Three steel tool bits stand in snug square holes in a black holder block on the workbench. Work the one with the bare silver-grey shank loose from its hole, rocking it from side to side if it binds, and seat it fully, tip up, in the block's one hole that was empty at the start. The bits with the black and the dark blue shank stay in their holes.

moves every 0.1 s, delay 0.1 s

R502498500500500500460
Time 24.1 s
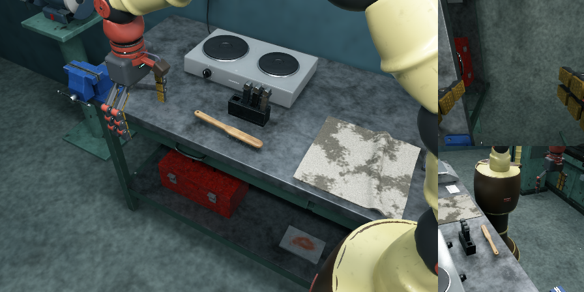C546 R461634403502600501449502414132e545530350

R504499502500502500460
R508499505500506501460
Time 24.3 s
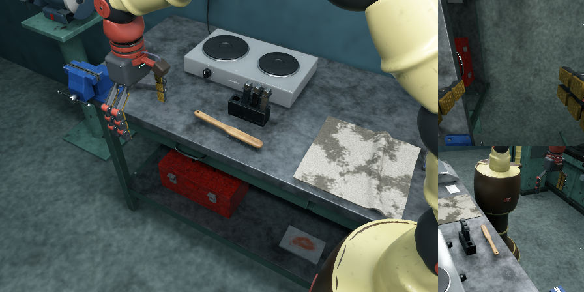C546 R461634403502600501448502414132e545530350

R513500510501512502500
R518501515501517503460
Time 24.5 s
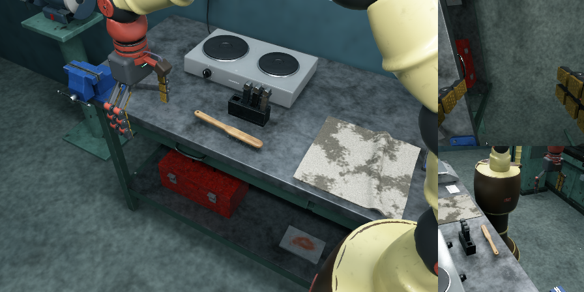C546 R463635404501600501443502418125e545530350

R524502520501523503460
R528502524501528504460
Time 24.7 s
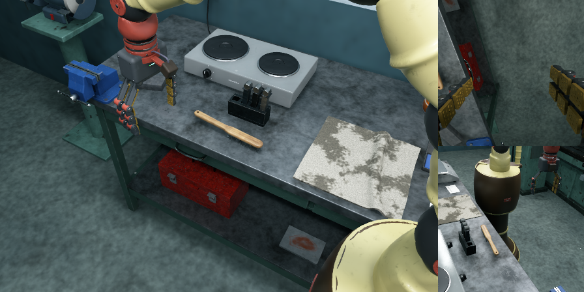C546 R467635408499600502431501427109e548529350

R531503526501531504460
R531503528501531505465
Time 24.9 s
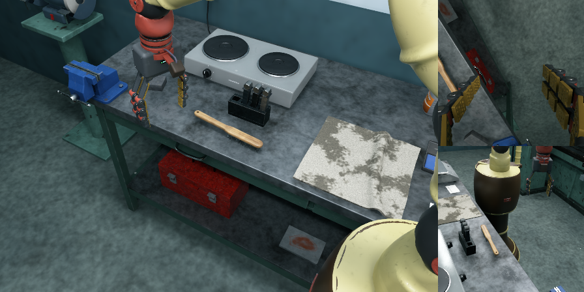C546 R473636414496600503417499445090e552528351

R530503528500531505500
R530501527500532505500
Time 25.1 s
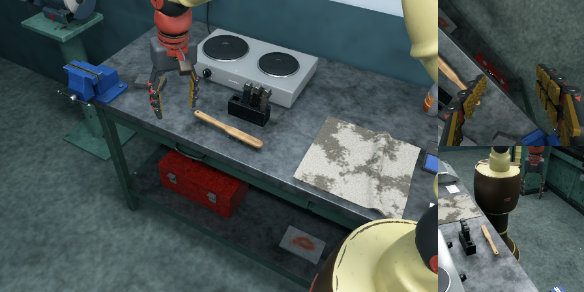C546 R481638421493600505404494472067e557526353

R531502525500532505500
R533503525499531506500
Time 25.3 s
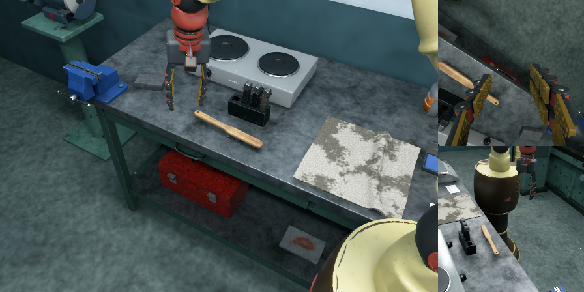C546 R485638426491599506401491490060e559526354

R533504526498531506500
R530503527498532506500
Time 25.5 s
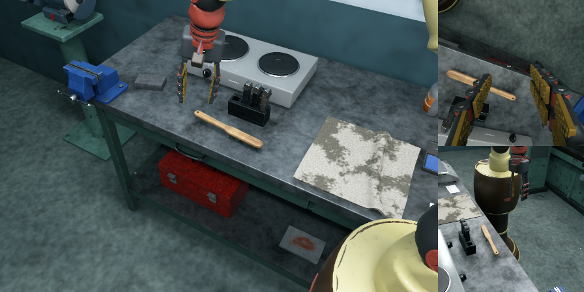C546 R492639432488599507402487514060e563525355

R529502527498532507500
R531502526497531507500
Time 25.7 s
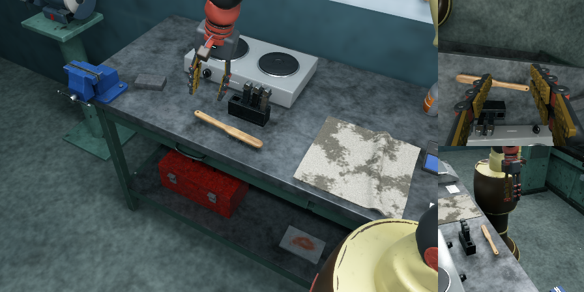C546 R498640438484598508409483538060e566525357

R533502525497531507500
R533503524497531507500
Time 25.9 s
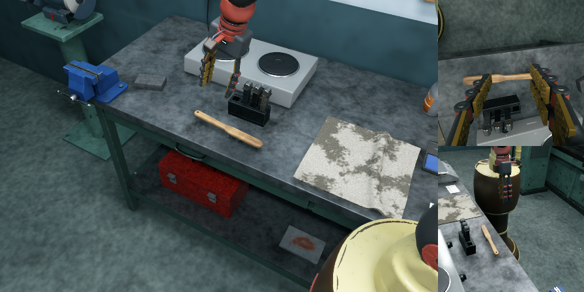C546 R505641444481598509422479559060e569525359

R532503524496531508500
R531503525496530508500
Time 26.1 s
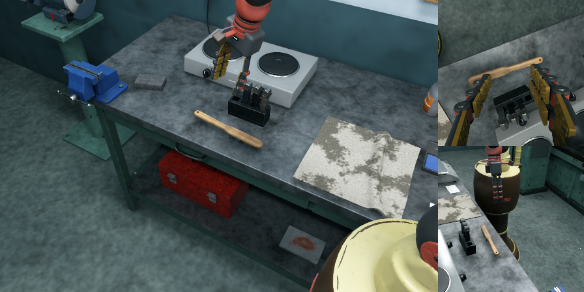C546 R513642452477597512445477580060e573525361

R531505526495530508500
R530508527495530508500
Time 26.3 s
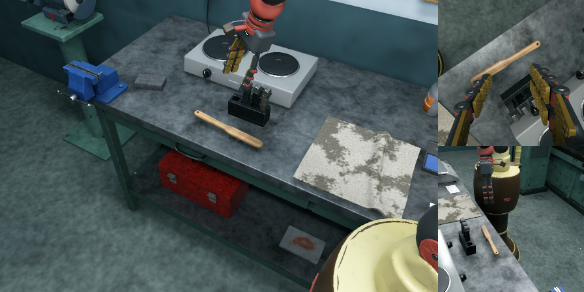C546 R520644458474596513466478591060e576526364

R530510527494530509500
R531511525494530509500
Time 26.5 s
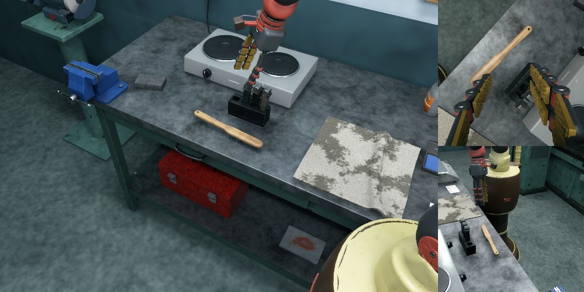C546 R524646463472595514483480597060e577527366

R533514525494530509500
R533517527493530510500
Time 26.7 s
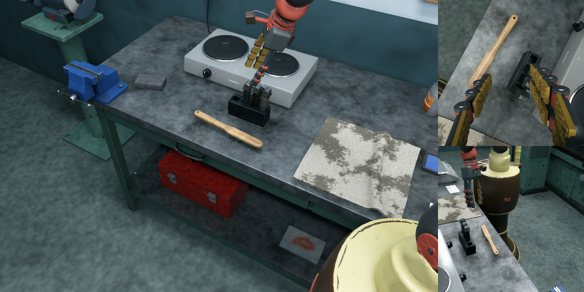C546 R533649471468593517513487598060e581530372

R531519526493527509500
R527517523495522507500
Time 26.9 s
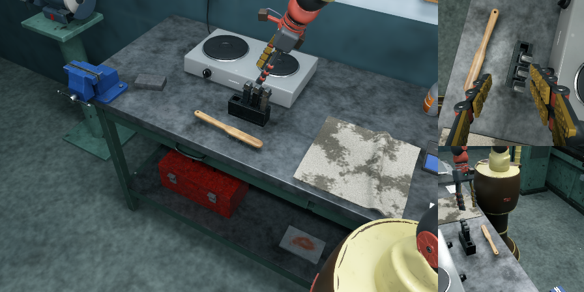C546 R538653476465592518530493595060e582532375

R520513516497516505500
R513509509498511504500
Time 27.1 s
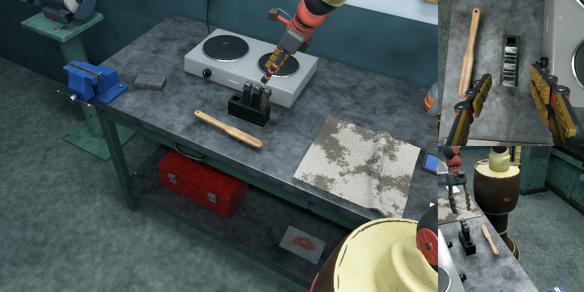C546 R544657481463591519544499590060e585535380

R507504503499507502500
R503500500
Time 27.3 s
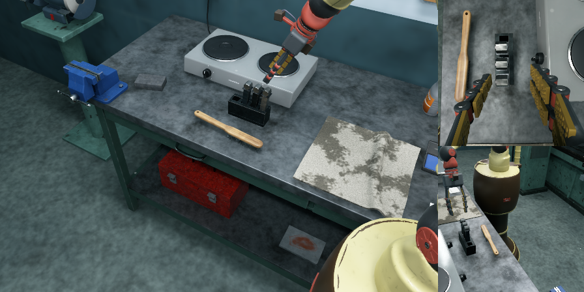C546 R546659483462590520550502586060e586536382

hold
hold
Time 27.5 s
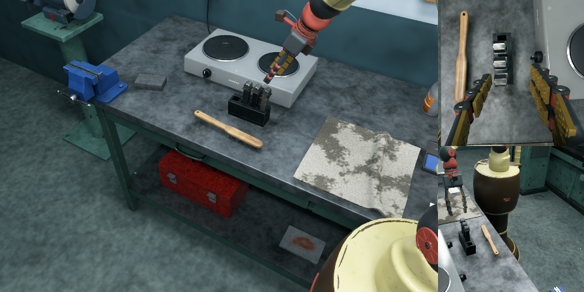C546 R546659483463590521552502586060e586537383

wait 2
R501498498
R501497497
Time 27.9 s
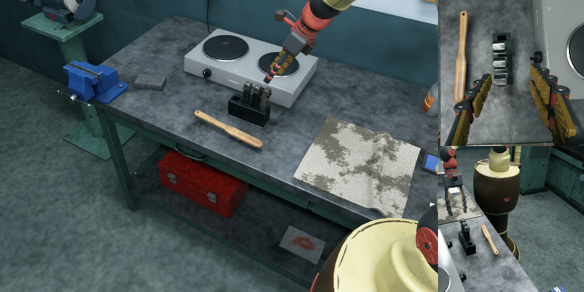C546 R546659483463590521551501586060e586537383

R501496497
hold
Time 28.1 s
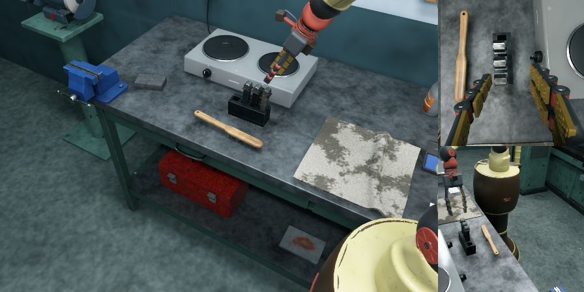C546 R546659483463590521551501586060e586536382

hold
hold
R499504495
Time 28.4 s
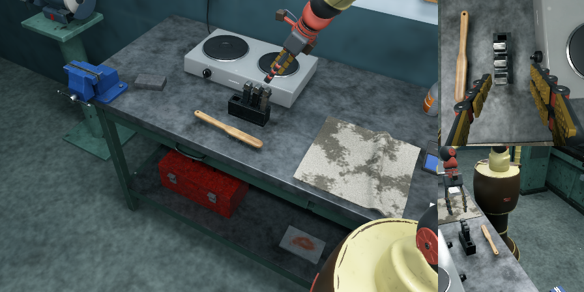C546 R546659483463590521551501586060e586536382

R497510491500499501488
R496516489
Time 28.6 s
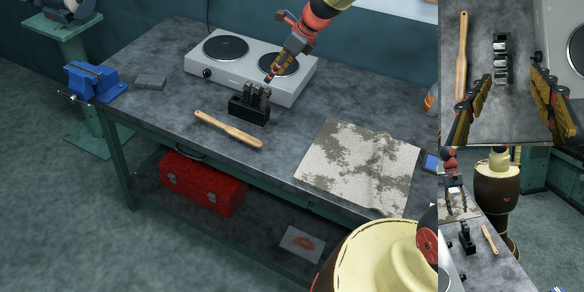C546 R546660482463590521551502586060e586537383

R496521491
R496524494
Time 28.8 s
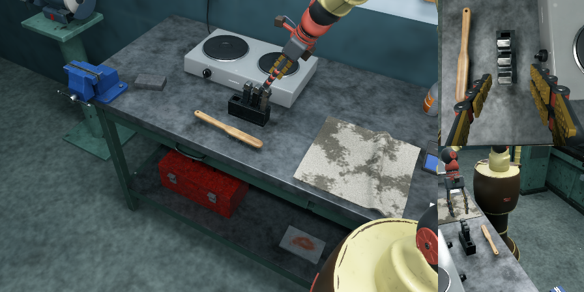C546 R545663481462590520551502586060e586537383

R496522498
R496517501
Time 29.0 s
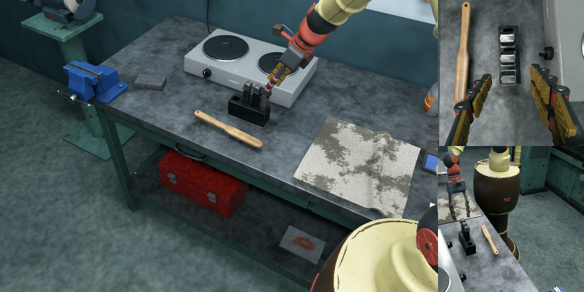C546 R544669479462590520551502586060e585540385

R497513500
R499506499
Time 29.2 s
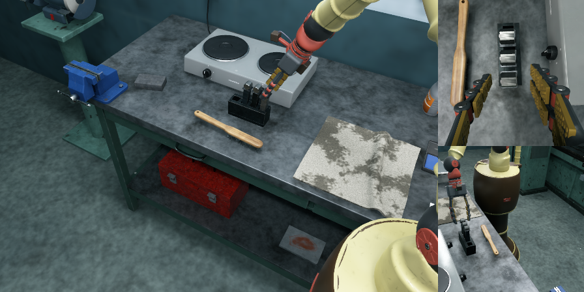C546 R543674480462590520551502586058e584543388

hold
hold
